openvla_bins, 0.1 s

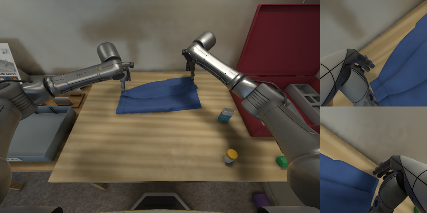R 179 -200 813, 0 75 66, 0 -66 75, 99, tips 9 -7 134, 25 109 135, 7 109 135, -11 109 131. L -191 -126 758, 0 75 66, 1 66 -75, 99, tips 9 7 134, 25 -108 135, 7 -109 135, -11 -109 131. Base. Head 0 50. Camera 1404, 0 -63 -77

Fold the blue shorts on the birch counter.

128 127 127 129 128 128 245 128 128 128 128 128 128 128 128 128 128 128 128 128 127 127 128 128 128 243 128 128 128 128 128 128 128 128 128 128 128 128 128 128 128 128 128
